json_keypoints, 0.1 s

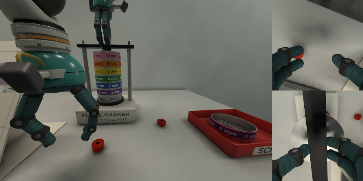R 582 -21 287, 0 1 -100, -98 22 0, 22, tips 0 -19 145, 12 20 146, -12 20 146. L 373 59 76, 0 -2 -100, -9 100 -2, 44, tips 0 31 146, 12 -30 147, -12 -30 147. Base. Head -16 14. Camera 191 -26 201, 93 -27 -25, -28 -96 0
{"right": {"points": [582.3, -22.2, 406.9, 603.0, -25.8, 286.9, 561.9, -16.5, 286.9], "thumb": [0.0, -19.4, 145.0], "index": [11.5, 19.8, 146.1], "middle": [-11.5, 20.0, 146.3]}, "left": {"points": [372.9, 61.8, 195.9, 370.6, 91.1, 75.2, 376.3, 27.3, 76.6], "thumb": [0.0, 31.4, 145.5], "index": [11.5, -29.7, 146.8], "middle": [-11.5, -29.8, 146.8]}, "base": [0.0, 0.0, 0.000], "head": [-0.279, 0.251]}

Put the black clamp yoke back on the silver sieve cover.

{"right": {"points": [582.5, -22.2, 406.5, 596.6, -24.3, 286.5, 568.7, -18.0, 286.5], "thumb": [0.0, -17.4, 144.0], "index": [11.5, 18.3, 145.6], "middle": [-11.5, 18.1, 145.8]}, "left": {"points": [374.0, 59.9, 195.9, 371.7, 89.3, 75.2, 377.3, 25.3, 76.6], "thumb": [0.0, 31.1, 145.5], "index": [11.5, -29.4, 146.7], "middle": [-11.5, -30.4, 147.0]}, "base": [0.0, -0.1, 0.000], "head": [-0.277, 0.251]}
